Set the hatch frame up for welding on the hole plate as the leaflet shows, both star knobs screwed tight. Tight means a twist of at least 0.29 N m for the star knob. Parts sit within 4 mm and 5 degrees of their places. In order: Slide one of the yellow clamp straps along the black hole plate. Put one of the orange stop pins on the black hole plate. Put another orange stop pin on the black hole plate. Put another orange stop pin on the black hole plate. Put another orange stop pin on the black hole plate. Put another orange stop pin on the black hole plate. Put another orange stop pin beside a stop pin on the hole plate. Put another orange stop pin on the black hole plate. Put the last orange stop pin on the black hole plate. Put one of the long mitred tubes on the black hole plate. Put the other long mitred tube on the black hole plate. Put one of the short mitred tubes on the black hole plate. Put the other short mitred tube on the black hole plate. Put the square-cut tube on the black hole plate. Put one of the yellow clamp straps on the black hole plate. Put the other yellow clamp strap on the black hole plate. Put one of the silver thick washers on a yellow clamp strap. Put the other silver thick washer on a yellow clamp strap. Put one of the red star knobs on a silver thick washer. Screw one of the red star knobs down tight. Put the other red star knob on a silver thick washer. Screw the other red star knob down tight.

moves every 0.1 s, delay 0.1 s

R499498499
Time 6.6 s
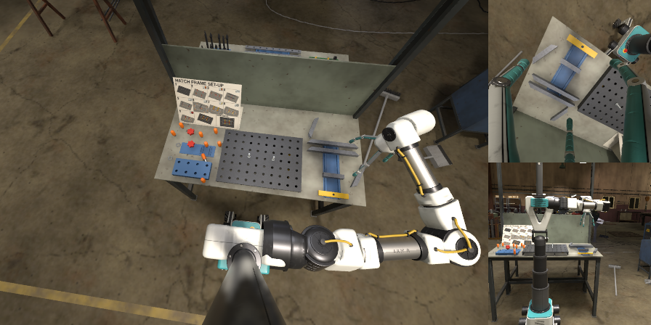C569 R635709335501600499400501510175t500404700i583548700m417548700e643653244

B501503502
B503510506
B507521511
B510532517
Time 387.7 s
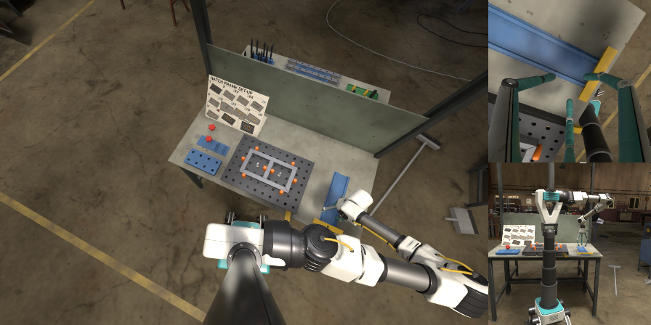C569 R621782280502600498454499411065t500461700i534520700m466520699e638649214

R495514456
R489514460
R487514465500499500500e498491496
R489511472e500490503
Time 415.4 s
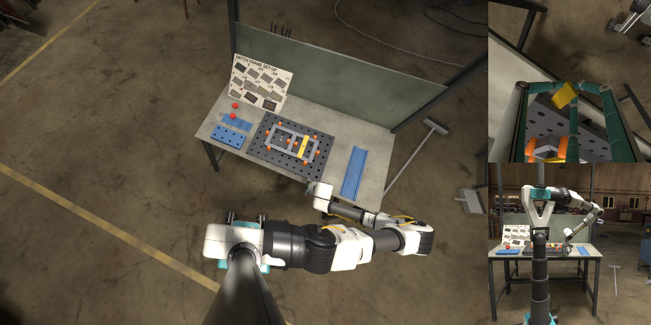C569 R600805324509596527404501526006t500489695i496496690m508507691e638677250

Rt500532486i475487485m521475483
Rt500533486m521475483
Rt500522491i493496498m512481491
R498497499i495497499m510482492
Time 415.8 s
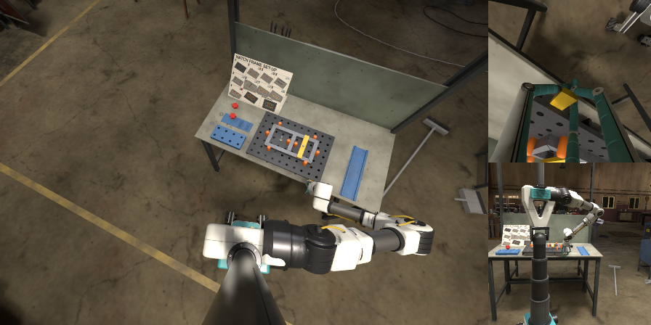C569 R600805324508596527404501526016t500501693i479488682m518501687e638678250

Ri495496499
Rt500524490i492494496m513480489
R499497499
R499498499500500500500i491493494m514479488
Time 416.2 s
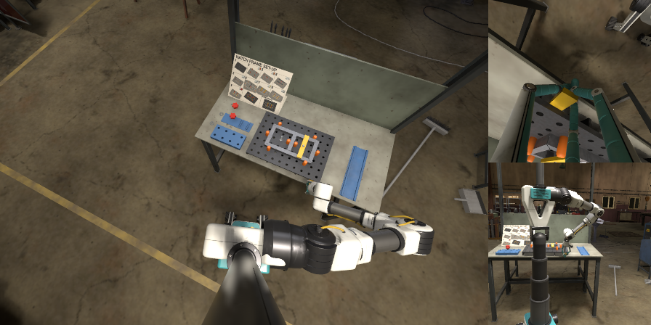C569 R600805324508596528403501526017t500502694i478489684m518502688e639678250

Rt500524489m515479488
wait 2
Rt500524488i491492494m516478487
Rt500512494i495496497m509489494
Rt500499500i500499500m500499500
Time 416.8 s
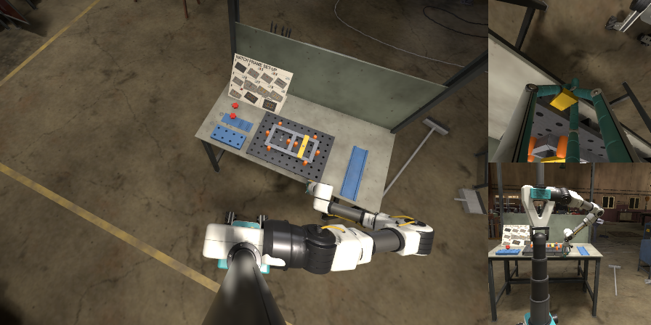C569 R600806324508596528403500526019t500503695i477489684m519502689e639678250

Ri501500500m499500500
Rt500499500i501501500m498500500
Rt500499500i502501500m498500500
Rt500499499i502502500m498500499
Rt500491501i519511508m484503504
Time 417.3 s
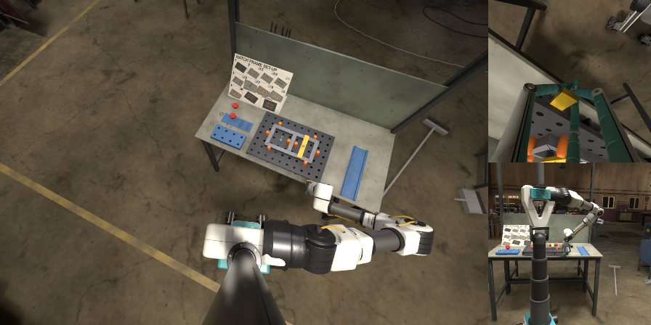C569 R600805325508596528403500526015t500499695i479489684m517505690e639678250

Rt500486503i530516513m475503508
Rt500484504i532517514m471503509
Rt500489504i518509509m484501506
R499499499t500490502i507505503m489498502
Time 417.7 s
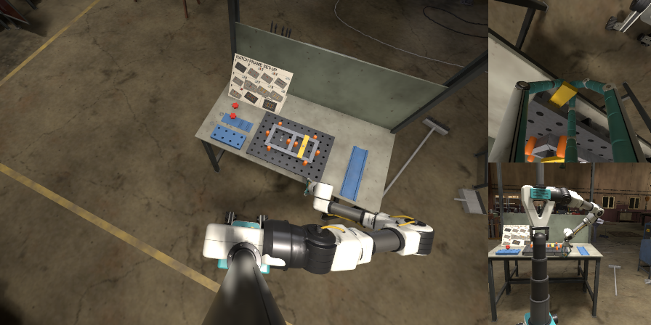C569 R600805325508596528403500526015t500482699i510505698m492510698e639678250

Rt500503499i496498499m499495500
R499499500t500514496i489494496m507491497
Rt500523493i481489492m516486493
Rt500529489i474485487m526480486
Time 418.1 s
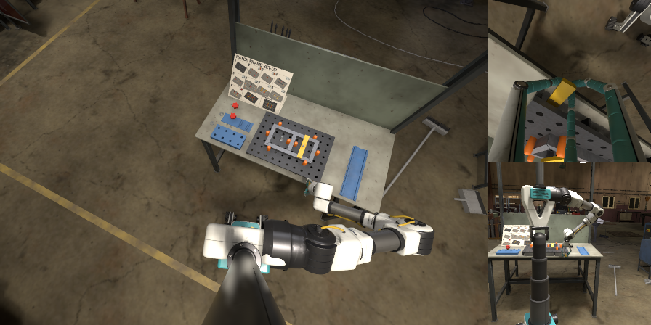C569 R600805325508596528403500526009t500483699i504502696m494510698e639678250

Rt500519493i485492493m518482490
R499496498t500504499i500501501m504492498
R498493499t500491504i515508508m489505505
R498492499t500490503i516509507m488505504
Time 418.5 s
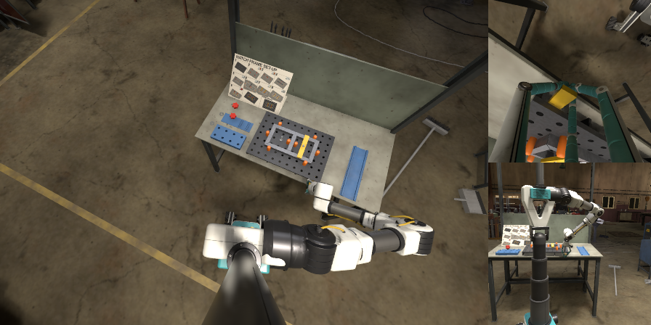C569 R600805324508596528403500526006t500491696i489494689m505505694e639678250

Rt500492502i514508506m489504503
Rt500496500m494501501
Rm497500500
Ri501501500
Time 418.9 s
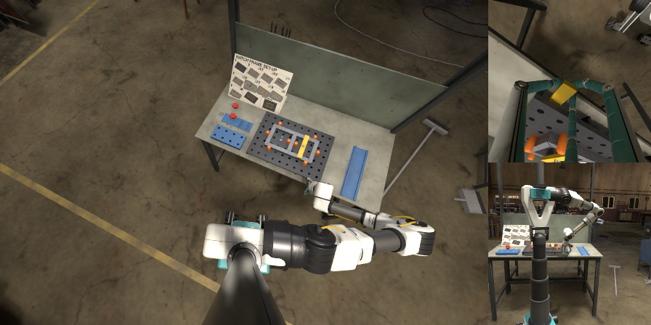C569 R600804325508596528403500526015t500480699i506503697m492512698e639677249

hold
Rt500496500i507505500m492501500
R498498499t500495500i512508501m489500501
R497498499t500493500i515509502m486500501
Rt500493500i514509502m487499501
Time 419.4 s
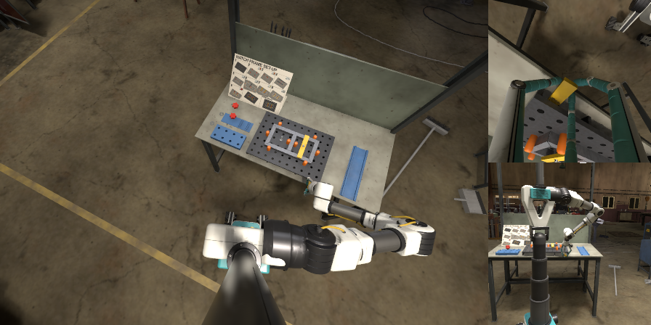C569 R600804325508596528403500526034t500474699i519511698m482514699e639677249

R496498498t500491500i513508501m486501500
Rt500496500i507504500m492502500
R497499497t500496500i504502500m496504500
Rt500499500i500499500m501503500
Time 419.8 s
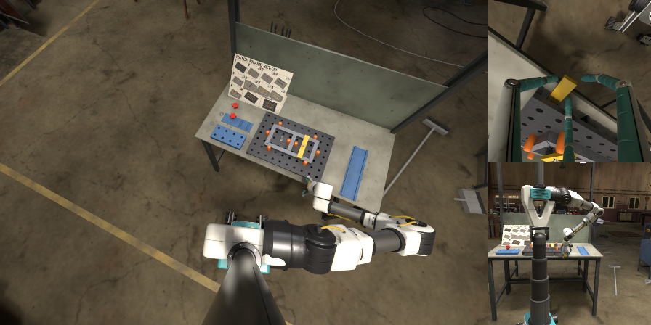C569 R599804324508596528403500526055t500467699i530517699m470515699e639677249

Rt500500501
R498498498t500501500i499499500
Rt500501500
hold
R499499499
